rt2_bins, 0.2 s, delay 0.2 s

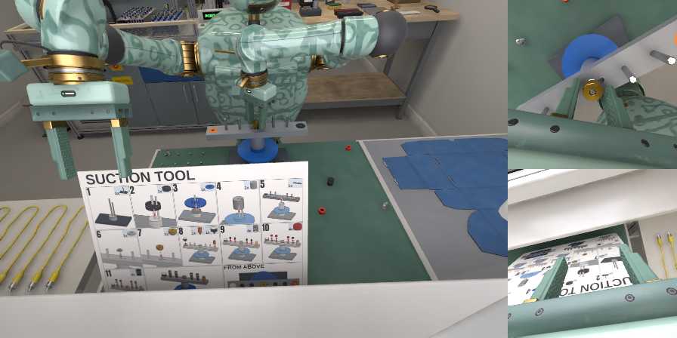R 723 -246 335, 50 -2 -87, -1 -100 2, 75. L 376 -6 176, 0 0 -100, -69 -73 0, 35. Base. Camera 986 -5 577, -72 -2 -70, 2 100 -5

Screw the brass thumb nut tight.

0 128 128 128 128 128 128 81 127 128 128 126 128 214 175 128 128 128
